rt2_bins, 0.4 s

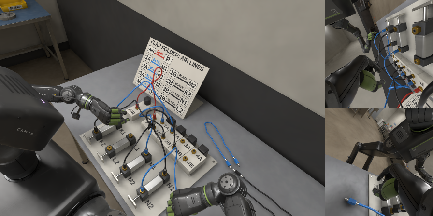R 249 -266 99, -5 30 -95, -81 55 21, 13, tips 15 27 124, 15 67 125, 7 43 75, -10 40 66, -21 39 60. L 395 102 189, 81 -47 -34, 50 86 1, 11, tips 15 -28 124, 15 -66 125, 6 -43 74, -10 -40 66, -21 -39 60. Base. Camera 15 -342 826, 58 40 -71, 61 -79 6

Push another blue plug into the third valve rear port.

0 137 111 116 85 154 122 218 128 128 128 128 128 128 128 128 128 128 128 128 128 128 128 128 128 128 128 128 128 225 128 128 128 128 128 128 128 128 128 128 128 128 128 128 128 128 128 128
